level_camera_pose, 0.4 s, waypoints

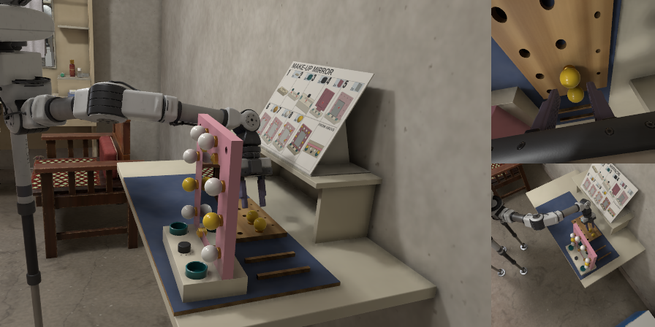R 53 421 1047, 17 90 -40, 92 0 38, 41. Base. Camera 501, 2 28 96, 100 -7 0
R513605512517590460592500538041 B500500500

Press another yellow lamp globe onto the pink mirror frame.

R513609511517590460592500538041
